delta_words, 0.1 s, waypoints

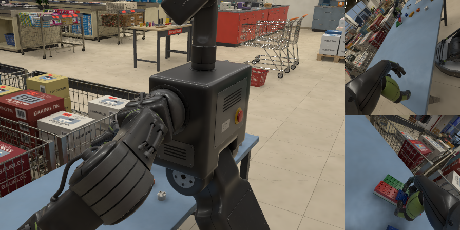R -284 700 1300, 0 99 -14, -100 0 4, 16, tips 19 25 107, 19 67 108, 6 45 62, -10 43 56, -22 42 51. L -299 645 524, 0 100 0, 23 0 -97, 47, tips 15 -16 124, 24 -77 126, 6 -78 125, -10 -40 66, -21 -39 59. Base. Camera 748, 1 35 94, 100 -2 0

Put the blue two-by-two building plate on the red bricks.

R left 1 away 1 close 14t500513494i501486494m500500500r500499500l501499501 L right 0 cw 1 open 1t500500500i500500500m500499500l501500500 B500500500
